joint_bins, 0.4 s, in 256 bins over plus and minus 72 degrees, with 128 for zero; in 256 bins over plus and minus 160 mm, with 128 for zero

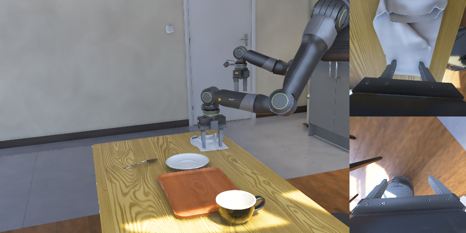R joints 38 5 75 7 -112 9, 596 -201 884, 0 0 -100, 0 -100 0, 110. L joints 18 20 78 20 -96 -49, 507 357 764, 0 0 -100, -75 -66 0, 60. Torso joints 765. Camera -158 1711 1271, 51 -82 -24, -86 -52 -6

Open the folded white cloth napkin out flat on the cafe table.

128 128 128 128 128 128 255 130 133 134 133 120 116 115 128
